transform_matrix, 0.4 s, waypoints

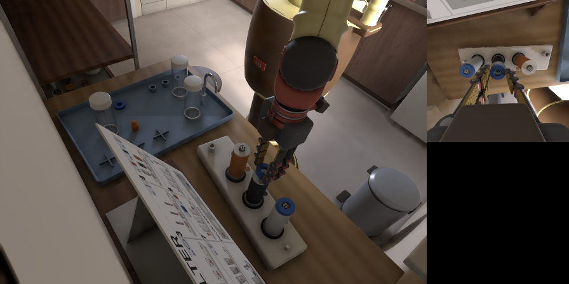R 527 378 199, 0 0 -100, -12 -99 0, 38. Base. Camera 873 583 720, -42 -48 -77, -81 58 8
matrix: 0.993 -0.117 0.000 0.527 -0.117 -0.993 0.000 0.378 0.000 0.000 -1.000 0.199; gripper: 0.038
base: 0.000 0.000 0.000

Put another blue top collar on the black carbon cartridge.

matrix: 0.993 -0.118 0.001 0.527 -0.118 -0.993 0.002 0.376 0.001 -0.002 -1.000 0.197; gripper: 0.028
